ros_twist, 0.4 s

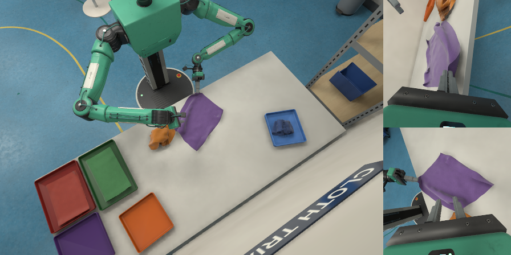R 600 -127 964, -6 54 -84, 93 -27 -24, 29. L 433 89 817, 75 -47 -46, -52 0 -85, 2. Base. Camera 1021 -304 2015, -31 18 -94, 53 85 -1

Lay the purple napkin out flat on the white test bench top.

right_twist: {linear: {x: -0.018, y: -0.002, z: 0.014}, angular: {x: 0.14, y: -0.13, z: -0.21}}
right_gripper: {position: 0.026}
left_twist: {linear: {x: 0.065, y: -0.003, z: 0.081}, angular: {x: 0.01, y: 0.59, z: 0.00}}
left_gripper: {position: 0.000}
cmd_vel: {linear: {x: 0.000, y: 0.000}, angular: {z: 0.000}}
